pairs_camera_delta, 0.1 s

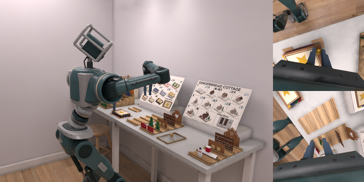R 82 19 1647, -2 98 20, 94 -5 34, 28. L -190 151 1908, -3 98 20, -9 -20 97, 18. Base. Camera 574, 3 -98 -20

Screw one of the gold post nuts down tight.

L: grip=+11 | base forward=+0 left=+0 turn_left=+0.0
